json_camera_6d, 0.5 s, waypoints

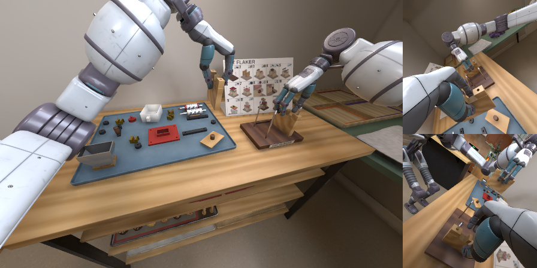R 372 -103 573, 0 78 63, -96 17 -21, 47, tips 21 25 153, 30 91 154, 6 92 154. L 49 -172 457, 0 78 62, -97 15 -19, 12, tips 19 -41 153, 32 -72 155, 4 -74 155. Camera 402, 0 -78 -62
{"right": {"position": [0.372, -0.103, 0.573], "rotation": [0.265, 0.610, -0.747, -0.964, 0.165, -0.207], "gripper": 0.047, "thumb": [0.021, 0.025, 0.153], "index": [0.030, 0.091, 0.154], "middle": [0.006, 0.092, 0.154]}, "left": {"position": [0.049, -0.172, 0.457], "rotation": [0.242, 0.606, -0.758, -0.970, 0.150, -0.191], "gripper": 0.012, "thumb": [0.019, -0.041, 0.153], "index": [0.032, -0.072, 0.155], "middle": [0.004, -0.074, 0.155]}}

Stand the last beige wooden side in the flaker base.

{"right": {"position": [0.374, -0.155, 0.532], "rotation": [0.206, 0.619, -0.758, -0.979, 0.129, -0.161], "gripper": 0.046, "thumb": [0.021, 0.024, 0.153], "index": [0.030, 0.091, 0.154], "middle": [0.006, 0.091, 0.154]}, "left": {"position": [0.049, -0.173, 0.456], "rotation": [0.243, 0.606, -0.757, -0.970, 0.150, -0.190], "gripper": 0.000, "thumb": [0.027, -0.074, 0.140], "index": [0.030, -0.052, 0.146], "middle": [0.005, -0.062, 0.150]}}
